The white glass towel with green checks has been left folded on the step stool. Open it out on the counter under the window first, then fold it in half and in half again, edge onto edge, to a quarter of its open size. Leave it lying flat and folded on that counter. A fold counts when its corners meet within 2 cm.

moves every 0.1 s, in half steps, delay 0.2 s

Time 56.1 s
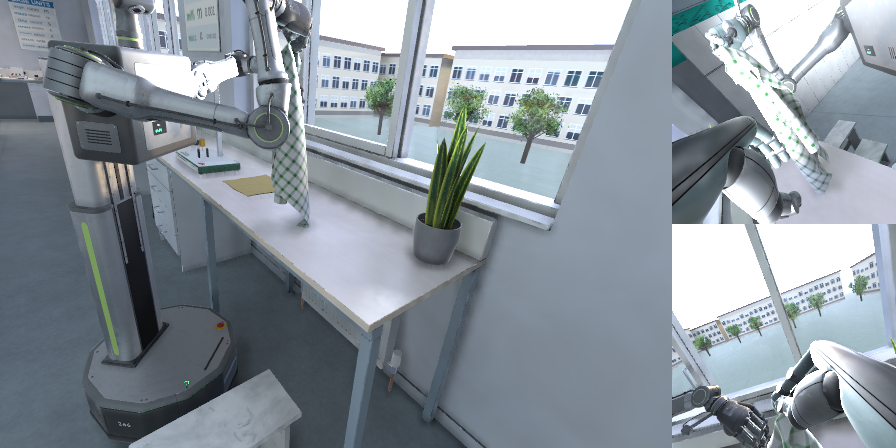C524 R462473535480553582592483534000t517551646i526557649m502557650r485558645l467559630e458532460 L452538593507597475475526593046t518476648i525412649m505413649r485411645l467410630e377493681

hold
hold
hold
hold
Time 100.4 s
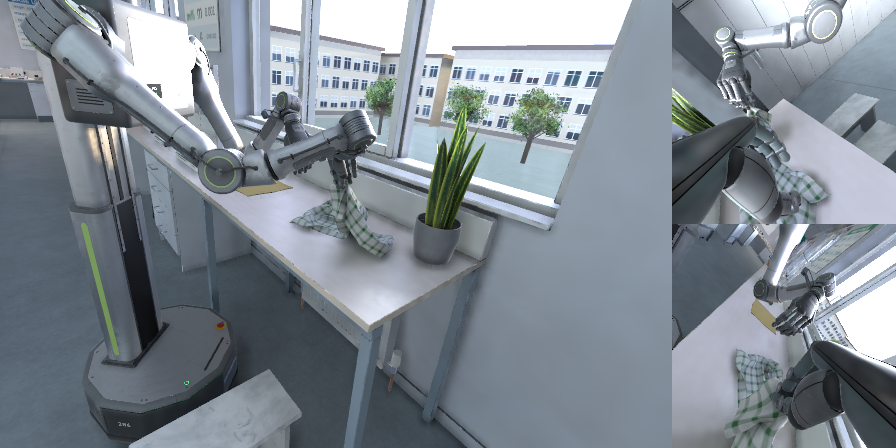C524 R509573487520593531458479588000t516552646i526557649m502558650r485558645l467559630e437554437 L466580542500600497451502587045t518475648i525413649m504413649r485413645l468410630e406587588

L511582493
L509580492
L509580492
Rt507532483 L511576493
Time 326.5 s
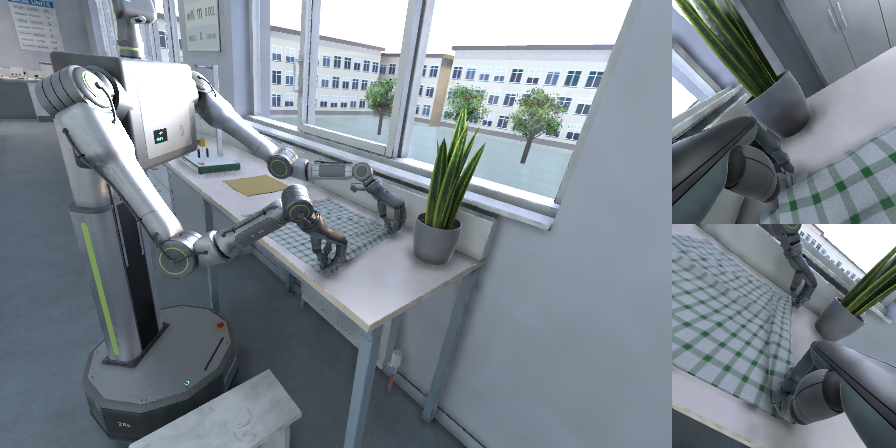C524 R501626457500600500579500561000t511555645i525556648m505569650r485557645l467560630e408610430 L564625527521597486421525555000t518449647i525436649m505440649r485439645l467436630e451581571

Lt505462480i498521490m501510494
hold
Li502523490
hold
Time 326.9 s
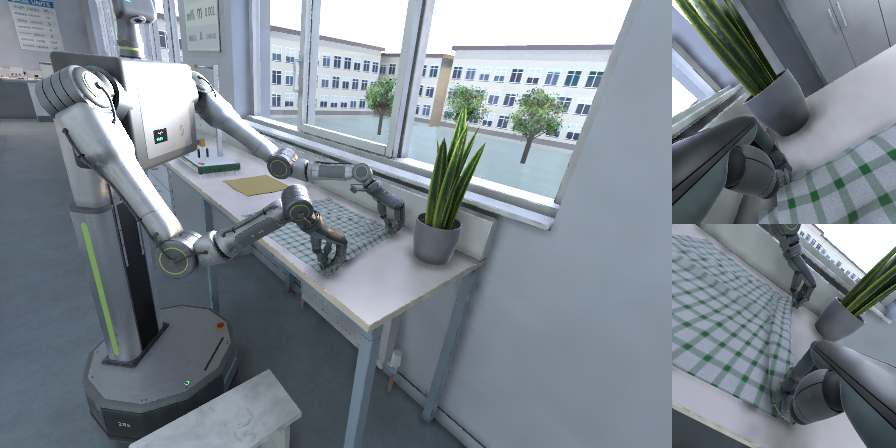C524 R501626457500600500579500561000t511555645i525556648m505569650r485557645l467560630e408610430 L564626527521597486421525555000t517444646i521434650m506440649r485443645l467440630e451581571

hold
Li500525489
hold
L496500502
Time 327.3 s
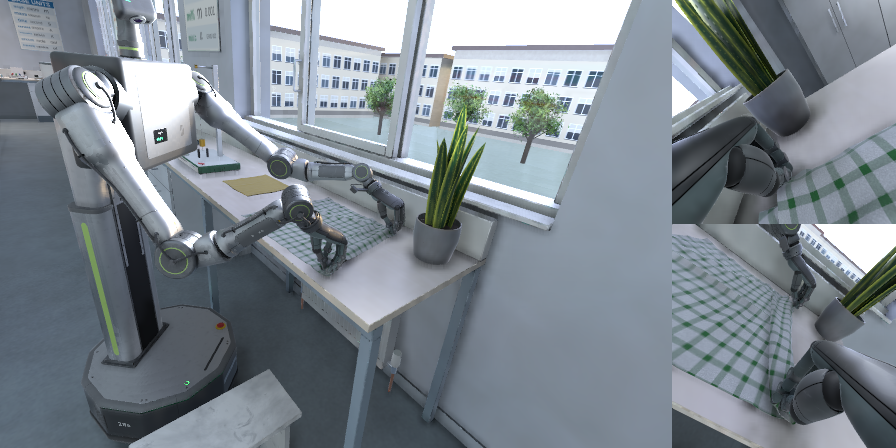C524 R501626457500600500579500561000t511555645i525556648m505569650r485557645l467560630e408610430 L564626527521597486421525555000t517441646i522433650m505440649r485443645l467440630e451581571

L495502503t504477488i502520492m500507497r500496500l500498500
Lt505474486i502522491m500508496r500499500l500497500
L496500502t506468482i501525489m500510495r500501500l500501500
Ll500502500
Ll500502500
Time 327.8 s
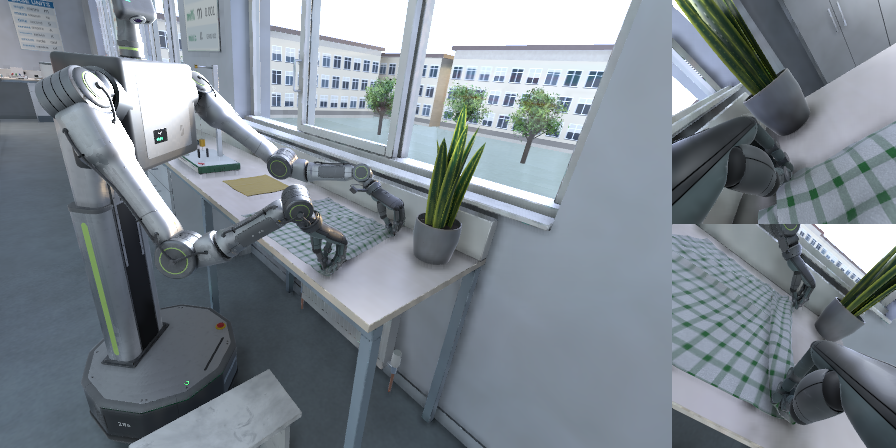C524 R501626457500600500579500561000t511555645i525556648m505569650r485557645l467560630e408610430 L563626527521597486421525555000t518441645i525433650m505441649r485440645l467439630e451581572

hold
hold
Lm503509495
hold
hold
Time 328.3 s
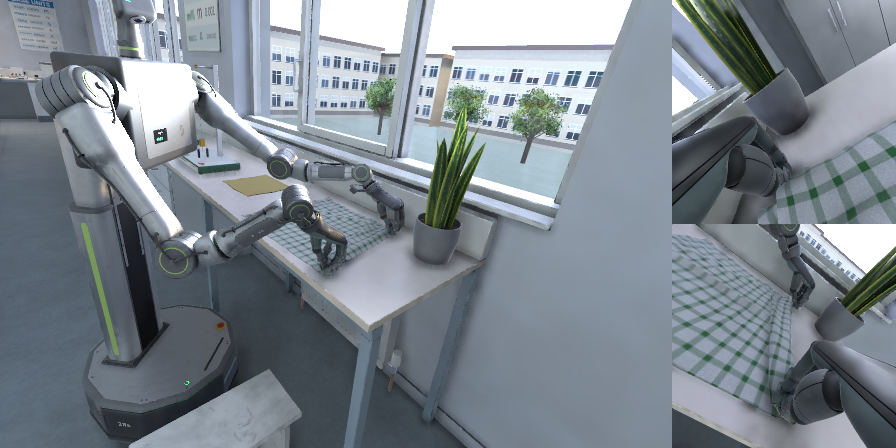C524 R501626457500600500579500561000t511555645i525556648m505569650r485557645l467560630e408610430 L563627527521597486421525555000t516441645i521432650m503441648r485443645l467440630e451581572

hold
L497500500
hold
Lt506468482
L494498501
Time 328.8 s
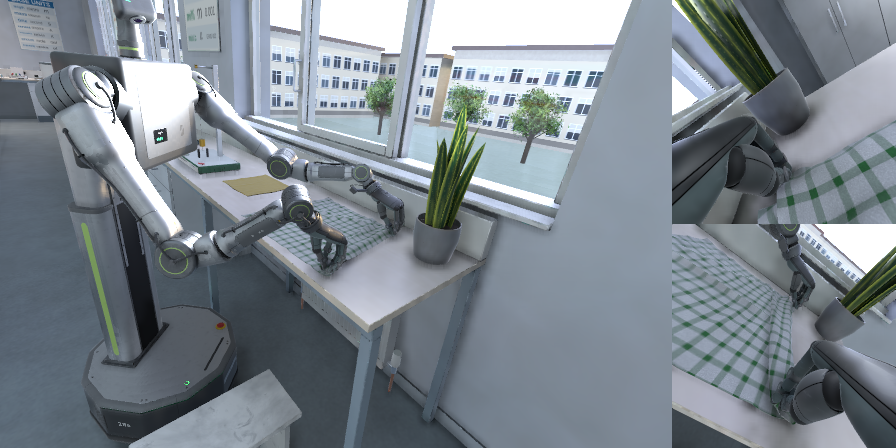C524 R501626457500600500579500561000t511555645i525556648m505569650r485557645l467560630e408610430 L563627527521597486421525555000t517441645i521432650m505441649r485443645l467440630e451581572

hold
hold
L497498500
hold
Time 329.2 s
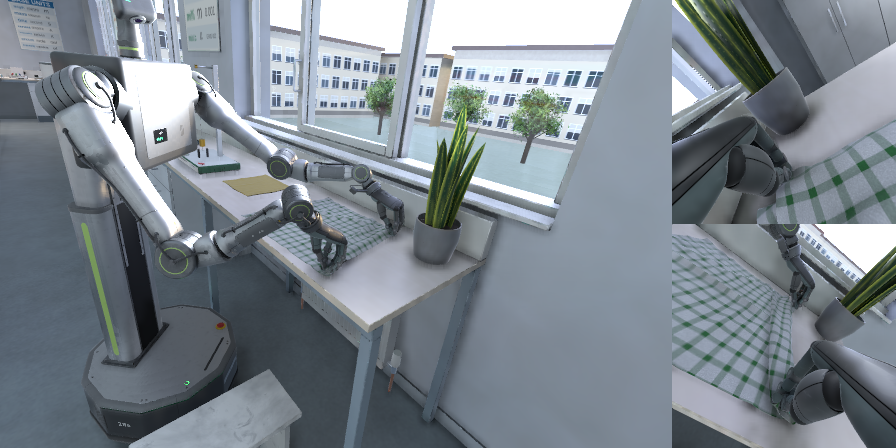C524 R501626457500600500579500561000t511555645i525556648m505569650r485557645l467560630e408610430 L563627527521597486421525555000t517441645i521432650m505441649r485443645l467440630e450582572

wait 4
L497500500
L497502500
L497502500
hold
hold
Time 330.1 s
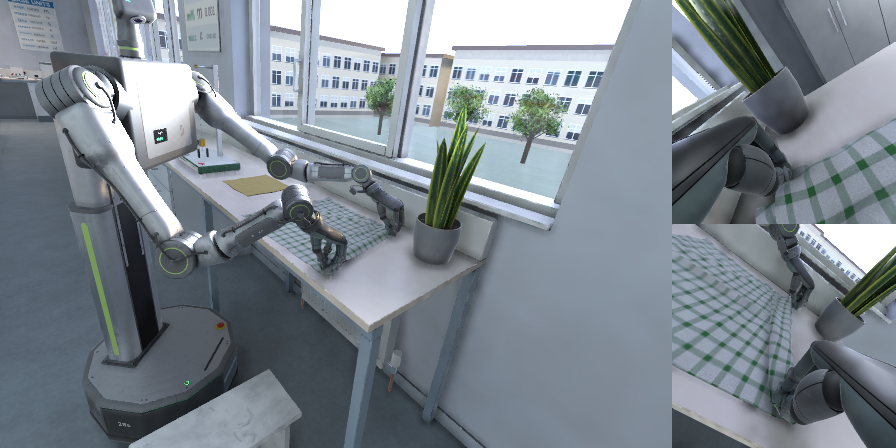C524 R501626457500600500579500561000t511555645i525556648m505569650r485557645l467560630e408610430 L563628527521597486421525555000t517441645i521432650m505441649r485443645l467440630e451581572

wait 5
L497500500
L497502500
L497502500
hold
hold
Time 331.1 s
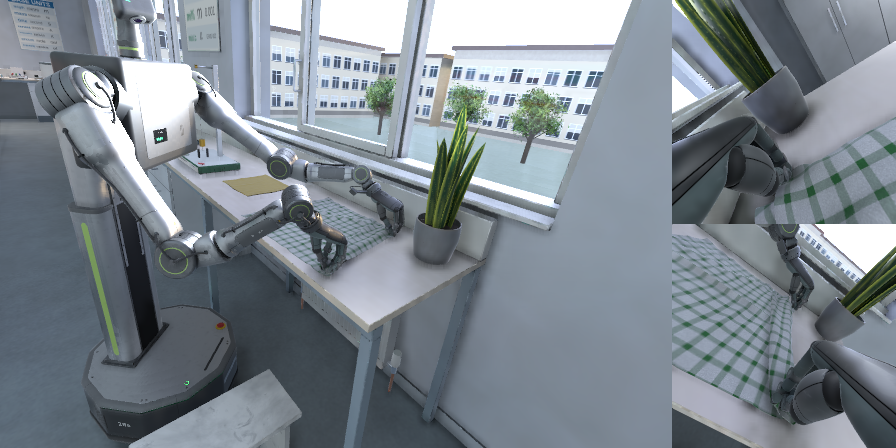C524 R501626457500600500579500561000t511555645i525556648m505569650r485557645l467560630e408610430 L563628527521597486421525555000t517441645i521432650m505441649r485443645l467440630e451581571

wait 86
L496496502
L494492501498498499500
L494490498498492496500
L491488495496486492500
L488492493495478488500
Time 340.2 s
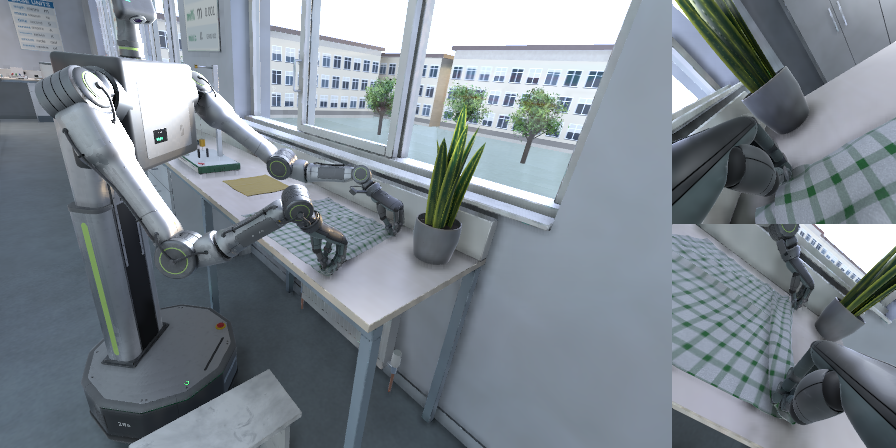C524 R501626457500600500579500561000t511555645i525556648m505569650r485557645l467560630e409610430 L563628527521597485420526555000t517441645i521432650m505441649r485443645l467440630e450582572

L485496490492472485500
L485500487491468482500
L485502487491468482500
L488502490493474486500
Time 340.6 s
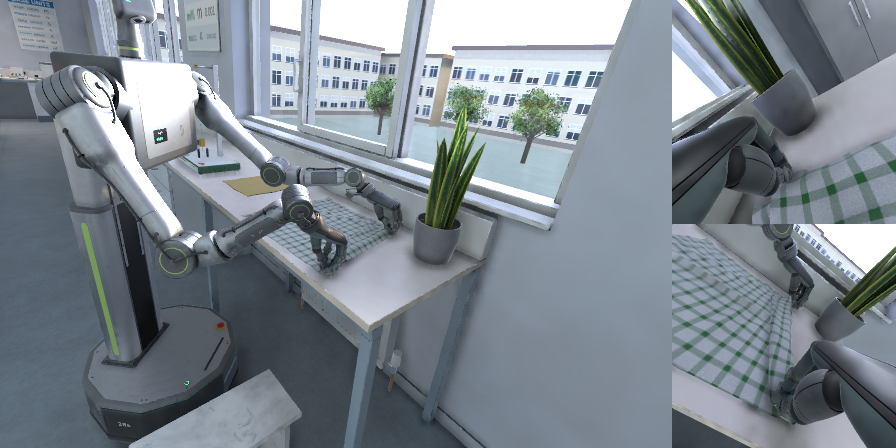C524 R501626457500600500579500561000t511555645i525556648m505569650r485557645l467560630e408610430 L562627526530594485416533542000t517441645i521432650m505441649r485443645l467440630e444589570

L492504494495484491500
L497502497
L497502497500496497500
hold
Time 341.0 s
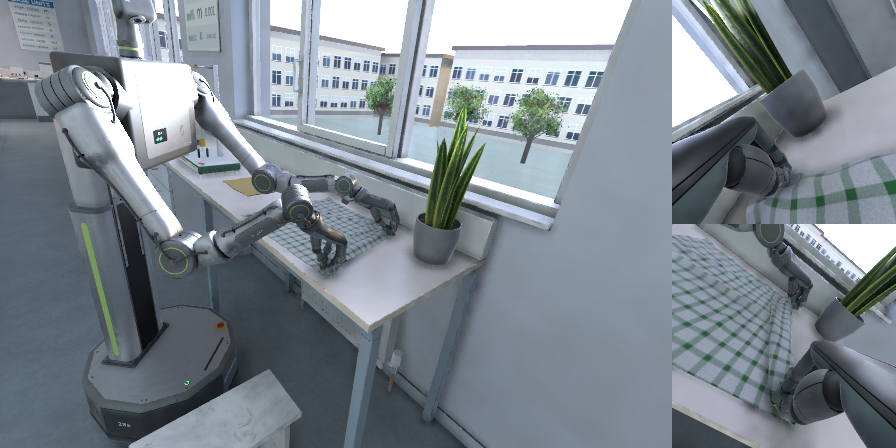C524 R501626457500600500579500561000t511555645i525556648m505569650r485557645l467560630e409610430 L561627524539591487414542528000t517441645i521432650m505441649r485443645l467440630e437597566

L497498500
hold
hold
hold
hold
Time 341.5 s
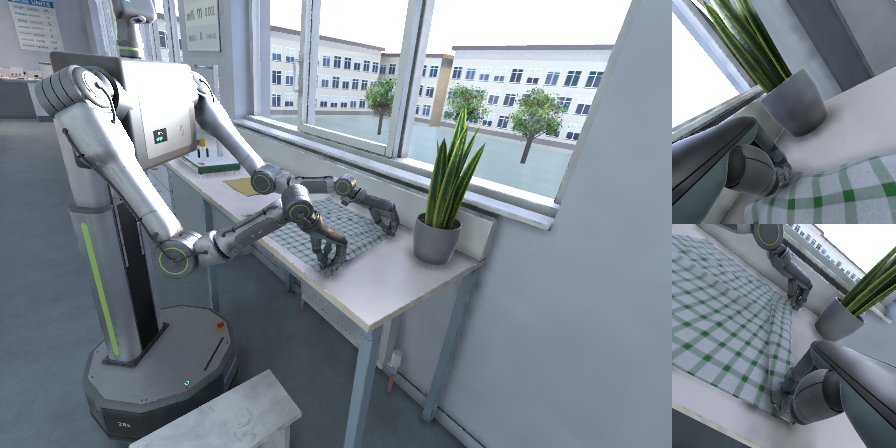C524 R501626457500600500579500561000t511555645i525556648m505569650r485557645l467560630e409610430 L561627524540591487414542527000t517441645i521432650m505441649r485443645l467440630e436597565

hold
hold
L497500500
L497504500
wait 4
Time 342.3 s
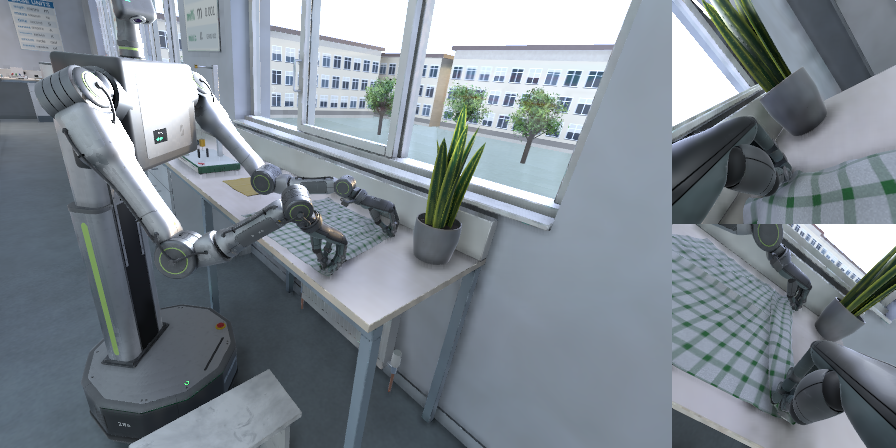C524 R501626457500600500579500561000t511555645i525556648m505569650r485557645l467560630e409610430 L561628524540591487414542527000t517441645i521432650m505441649r485443645l467440630e436597565

hold
hold
hold
hold
L499500502
L499504502
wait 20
R503494497 L501502498
R506488490 L509502495
R514480480 L520502488
R519474474 L531502482
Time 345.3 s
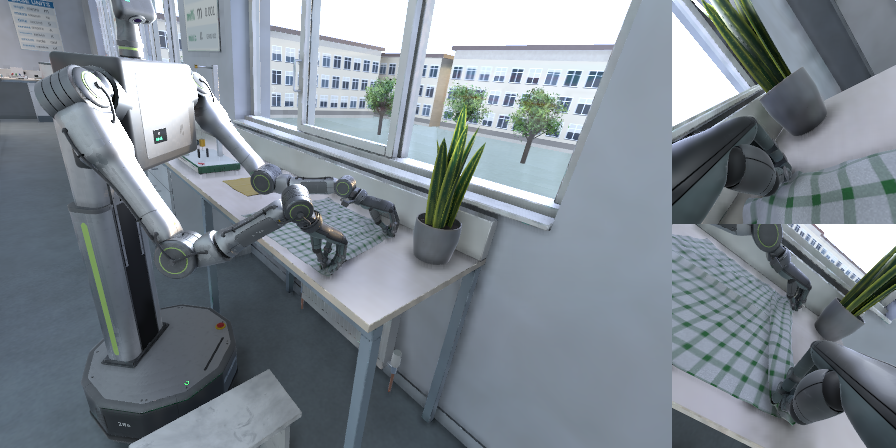C524 R501626457500600500579500561000t511555645i525556648m505569650r485557645l467560630e409610430 L561628524540591487414542527000t517441645i521432650m505441649r485443645l467440630e436597565

R527474471 L535502477
R533480467 L538502477
R538488467 L539502475
R541492466 L542502475
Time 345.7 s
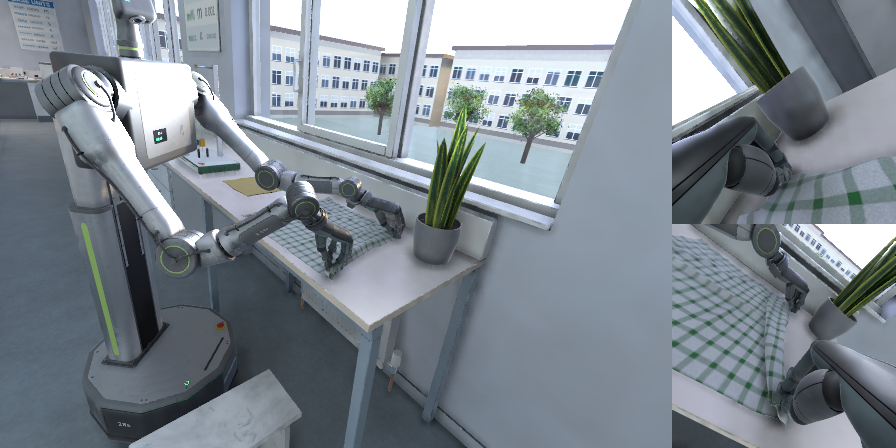C524 R505622452499600500579500561000t511555645i525556648m505569650r485557645l467560630e412607426 L567628521540591487414542527000t517441645i521432650m505441648r485443645l467440630e441592563

R539500472500502497500 L538502477
R532506477 L531502482e551422473
R516516490 L517502488
R502522501
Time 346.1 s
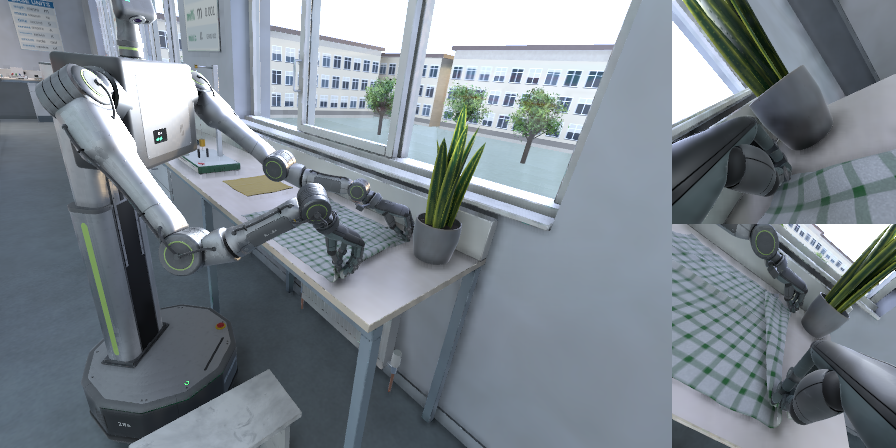C524 R513622447500600500579500561000t511555645i525556648m505569650r485557645l467560630e417602421 L575628516540591487414542527000t517441645i521432650m505441648r485443645l467440630e450580559

R495524509
R492520509500500500500
hold
hold
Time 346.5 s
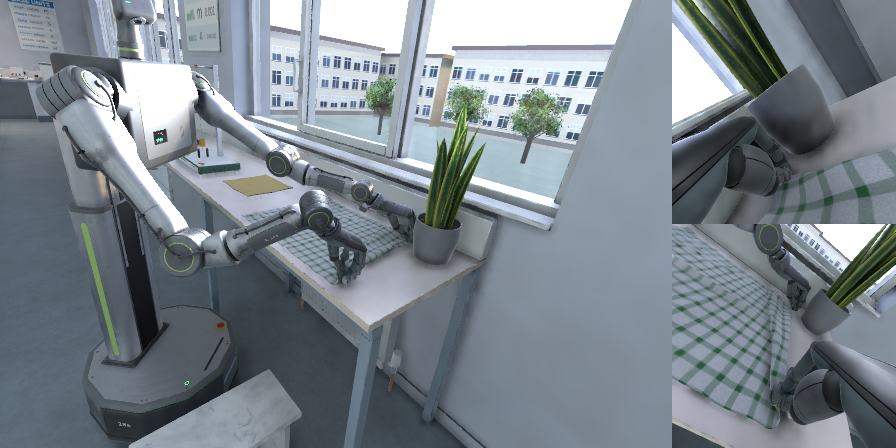C524 R514626446500600500580500561000t511555645i525556648m505569650r485557645l467560630e417602421 L577628515540591487414542527000t517441645i521432650m505441648r485443645l467440630e453575557

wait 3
R499500502
R500500500
hold
R500500500
hold
hold
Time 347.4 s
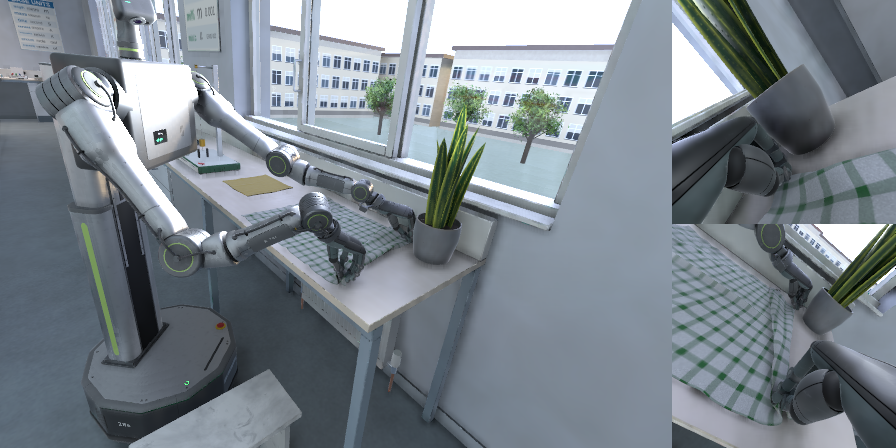C524 R513627447500600500580500561000t511555645i525556648m505569650r485557645l467560630e417603421 L577628515540591487414542527000t517441645i521432650m505441648r485443645l467440630e453575557

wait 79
R500490500
R504480498
R507464495
R511456493
R516456490
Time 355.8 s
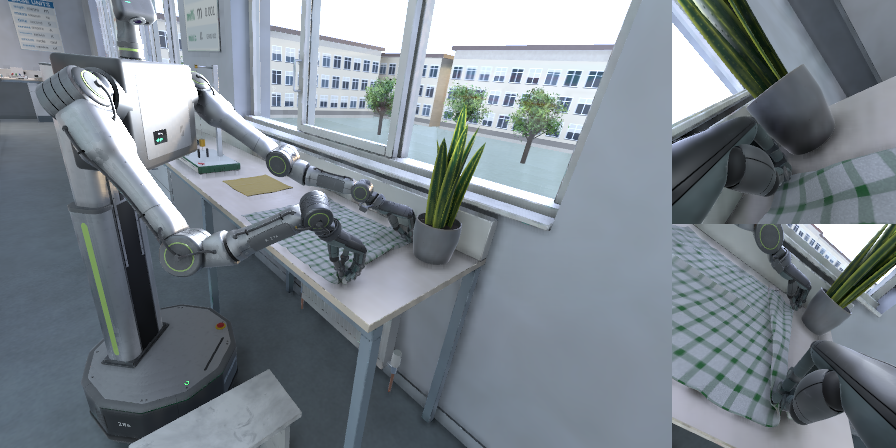C524 R514625446500600500580500561000t511555645i525556648m505569650r485557645l467560630e417602421 L577628515540591487414542527000t517441645i521432650m505441648r485443645l467440630e453575557

R519464487
R518478484
R516488484
R505502494 L492502506
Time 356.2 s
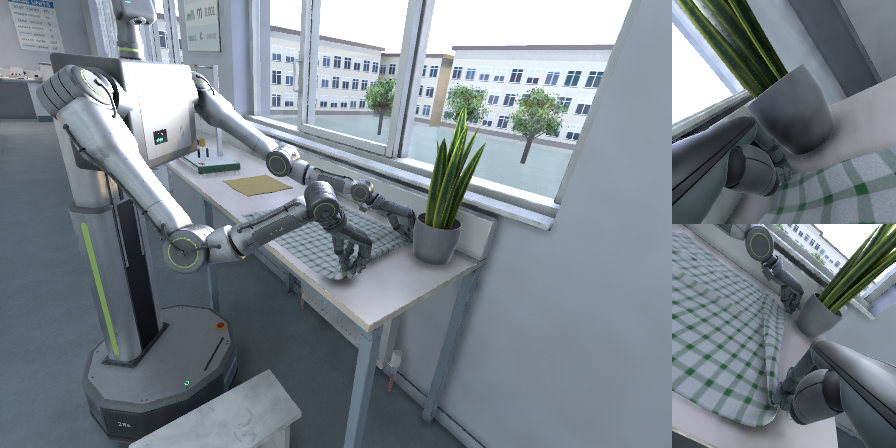C524 R517618444500600500580500561000t511555645i525556648m505569650r485557645l467560630e421598419 L577628515540591487414542527000t517441645i521432650m505441648r485443645l467440630e453575557

R493512505 L491502508
R483520514 L489502509
R479524519 L487502510
R476524519 L487502510
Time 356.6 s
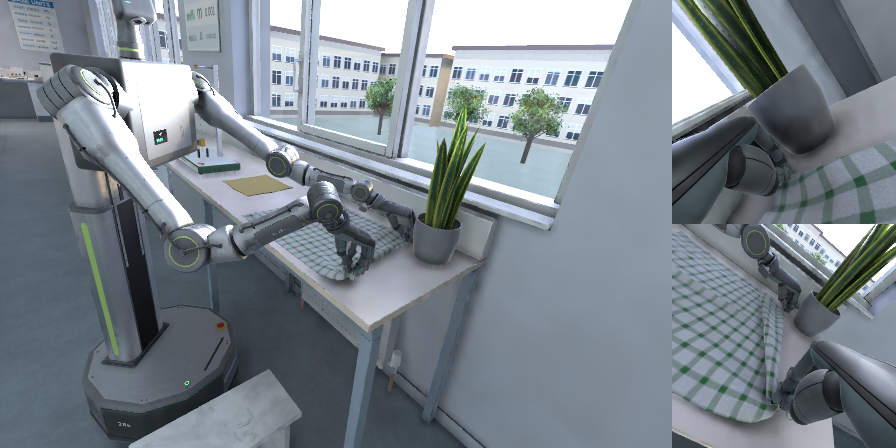C524 R518619443500600500580500561000t511555645i525556648m505569650r485557645l467560630e422597418 L577628515540591487414542527000t517440645i521432650m505440649r485443645l467440630e453575557

R476524519 L487502510
R476522519 L489502509
R475520521 L489502509
R479514519 L491502508
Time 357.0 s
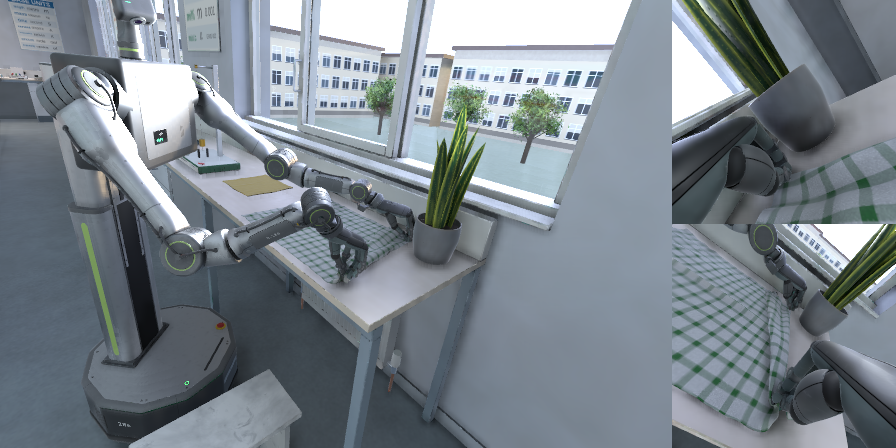C524 R514624446500600500580500561000t511555645i525556648m505569650r485557645l467560630e419601420 L575628516540591487414542527000t517440645i521432650m505440649r485443645l467440630e451578558

R483512514 L491502508
R489506509
hold
hold
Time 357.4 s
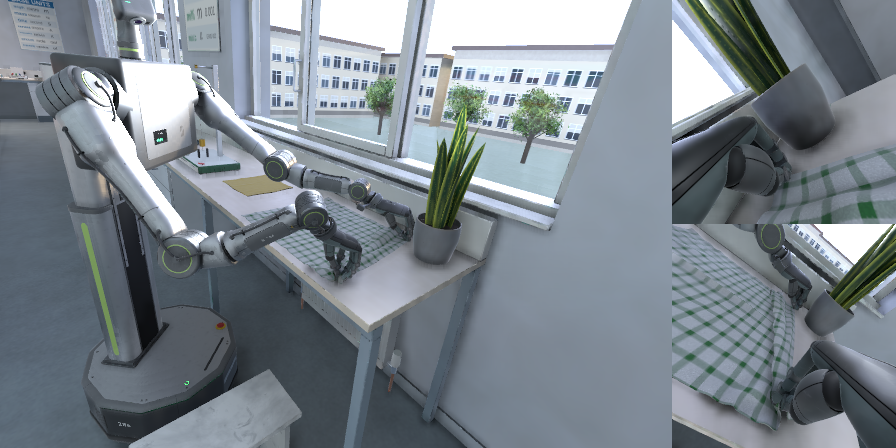C524 R511627449500600500580500561000t511555645i525556648m505569650r485557645l467560630e415605423 L575628517541591487414542527000t517440645i521432650m505440649r485443645l467440630e450580559

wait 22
R496498499t511529485i498482492m500489495r500502500l500502500
R494496498t509509495i499499498m500499497r500510501l497511501
R493496496t507481502i500523503m500512499r499522501l499521501
R493496496t507469503i500530501m501514499r500524501l500523500
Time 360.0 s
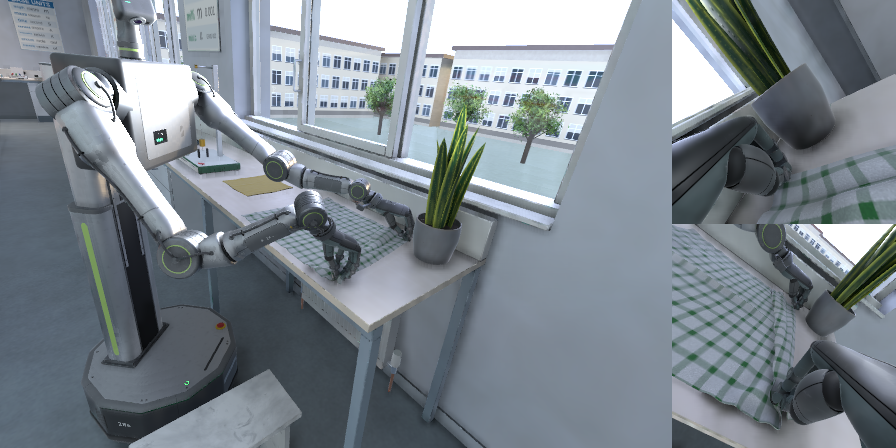C524 R510627449500600500580500561000t510555645i525556648m504569650r485558645l467561630e415605423 L575628518541591487414542527000t517440645i521432650m505440649r485443645l467440630e450580559

R491496498t510466503i500530500m501517500r501516500
R491496498t503479501i500521497m500509500r501511499l501510499
R493496496t501493500i500510499m500504501l501506499
R493496496t499501501i500500501
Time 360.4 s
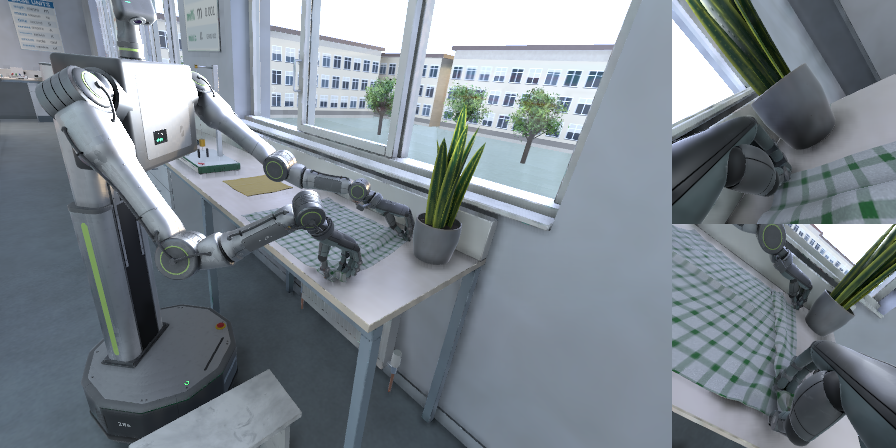C524 R509626448500600500580500561042t519526648i525585649m505586648r485583645l466585630e414605422 L575628518541591487414542527000t517440645i521432650m505440649r485443645l467440630e450580559

R493494496t499503500i500495501
R491496495m500499500
R493494496
R493494496
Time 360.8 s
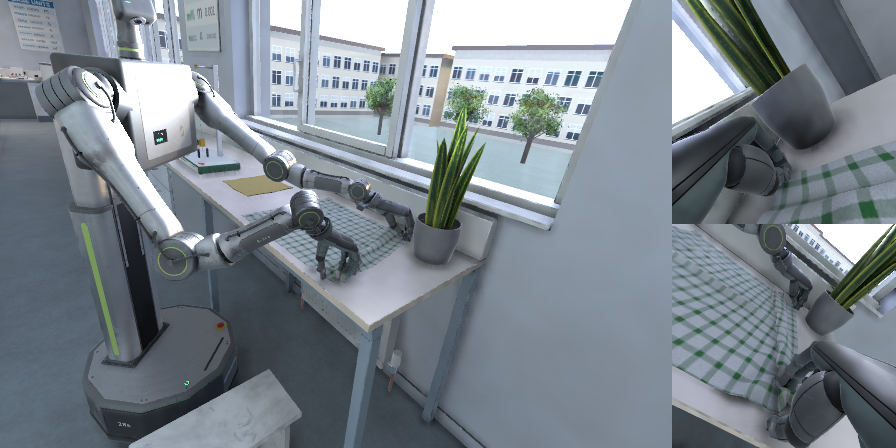C524 R508626447500600500580500561046t518524648i525588649m505587649r485587645l467590630e413606422 L575628518540591487414542527000t517440645i521432650m505440649r485443645l467440630e450580559

R493494496
R493496496
R493496496
R493496499
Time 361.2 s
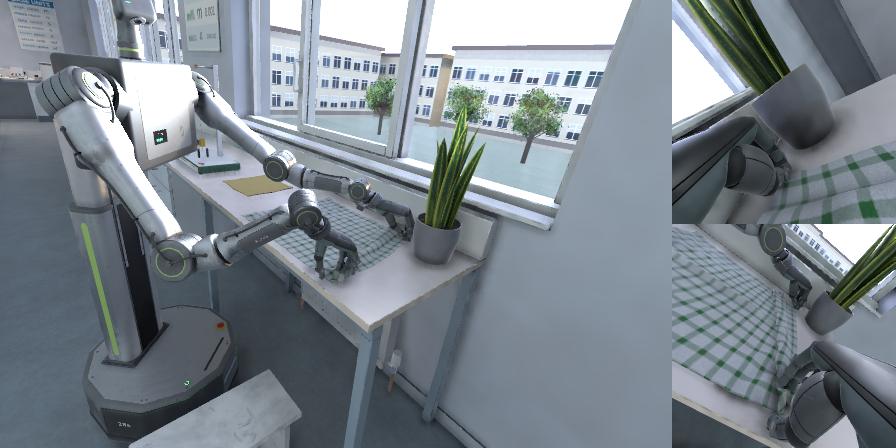C524 R507625446500600500580500561044t518525648i525587649m505587649r485587645l467590630e412606420 L575628518540591487414542527000t517440645i521432650m505440649r485443645l467440630e450580559

R494496501
hold
hold
hold
hold
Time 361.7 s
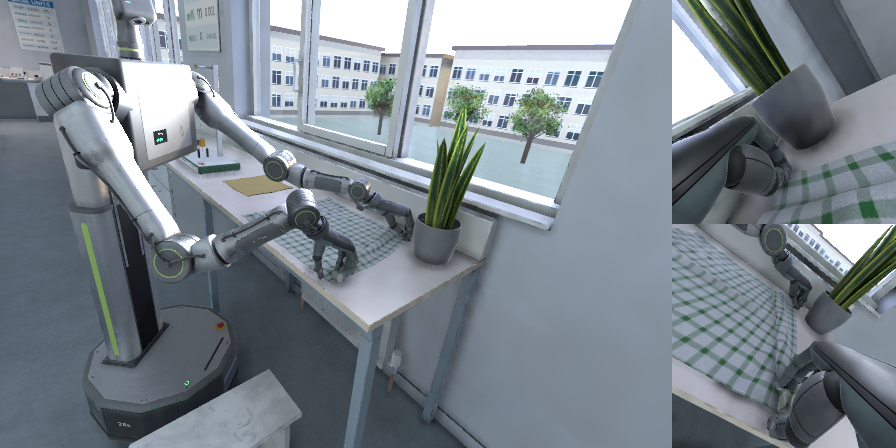C524 R506625446500600500580500561044t518525648i525587649m505587649r485587645l467590630e412606420 L575628518540591487414542527000t517440645i521432650m505440649r485443645l467440630e450580559

R499490502t500501500i500499500m500497499r500498500l500497500 L495494503t506470483r500499500l500499500
R499480502t500504500i500496500m500494499r500495500l500494500 L492484506t504485492i503516494m500502498r500493501l499494501
R499466502m500495500 L491464508t502510500i504498499m500492499r500489500l499488501
R499454502t500504500i500496500m500496500r500495500l500496500 L488446511t501523503i502490500m500485501r500486500l500482500
R504448508500500497500t500504500i500496500m500497500 L481440520500502500500t500524503i501492499
R514452517502500494500t500499500i500501500m499500500r500497500l500498500 L469448534502504501500t499518503m500489501r500490500
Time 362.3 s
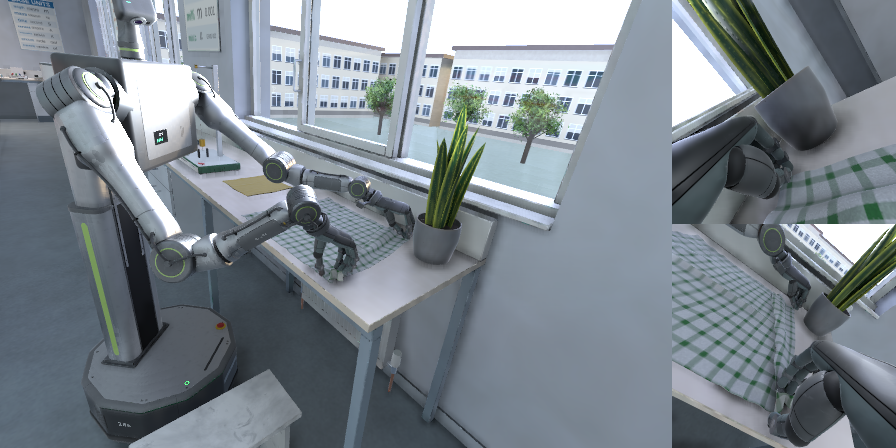C524 R506622446500600500580500561037t518528648i525583649m505582649r485583645l467584630e413606419 L574625518540591487414542527000t518442644i525431650m505438647r485435645l466432631e449582560

R530464536505500491500t500509498i500496499m500498499r500496500l500496500 L455460557502508504500l501497500
R547476550506500487500t499500500i501500500m500499500r500500501l500499500 L442474576502510507500
R558486562508500484500t500505499i500499500r500499500l500499500 L429484594504514508500
R563492568508502481500t501514497i500494499m500496499r500498500l500498500 L421492601504514508500
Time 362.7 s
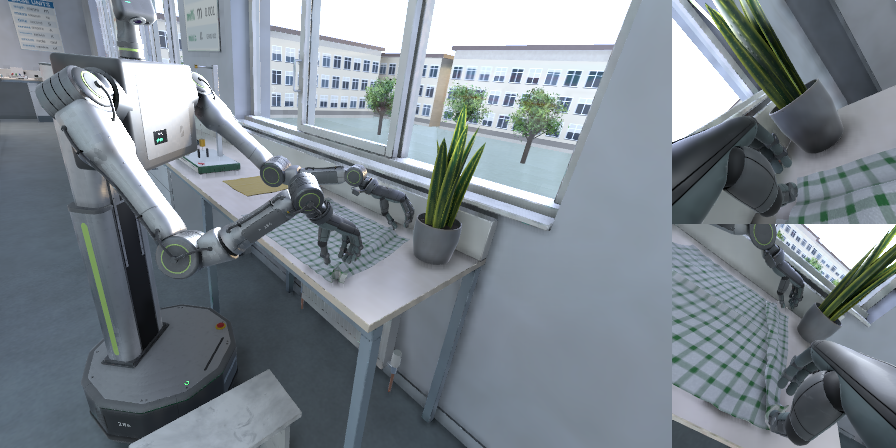C524 R510614449504600502580496560030t518533647i525580648m505580648r485578645l467581630e416603420 L568617525539591487414541530024t518465648i525424649m505423649r485423645l467421630e445588565

R566494571509502479500t500499501i500501501m500500501r500501500l500501500 L418494604504516508500
R566496571509502479500t500500501i500500501m500499500r500502500 L418494604504516508500
R567496569509500479500t499491502m500502501 L418492604504516508500
R567496569509502479500 L418494604505516509500
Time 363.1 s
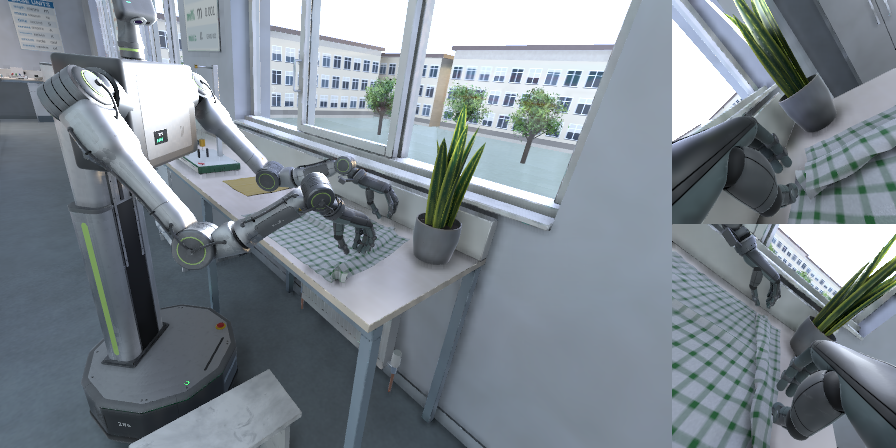C524 R522613462514599507579484559022t518538647i525578649m505578649r485578645l467581630e421601428 L554615542534593486415537538025t518465648i525423649m505423649r485423645l468420630e437598580

R567496569509502479500 L418494604504516511500
R566496571511502478500m500501500 L418494604504516511500
R566496568509502476500 L418494604502514510500
R566496568509502476500 L418494604504514508500
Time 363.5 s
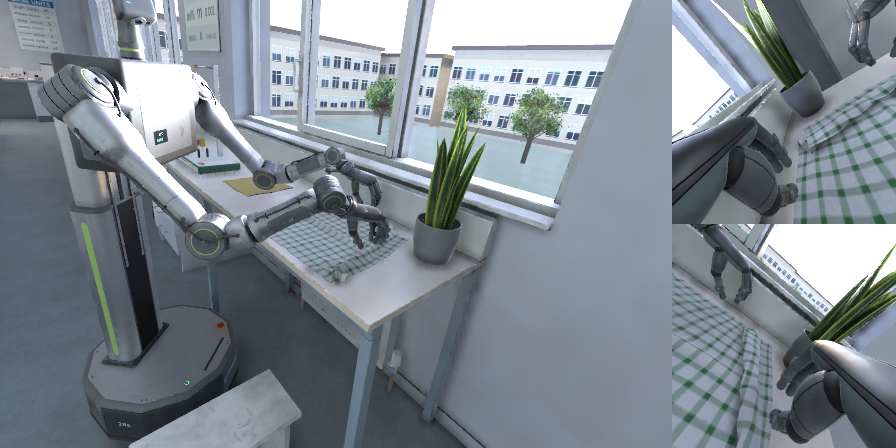C524 R535612474525596513577472558029t518532648i525579649m505579649r485580645l467582630e425599438 L540614560528595486417531547025t518465648i525423649m505423649r485423645l468420630e429603598

R566496568511502478500 L418494604504516508500
R566496568509502479500 L420492602505516509500
R564498567509502479500 L420494602504514511500
R561498561509502479500 L421494598502514510500
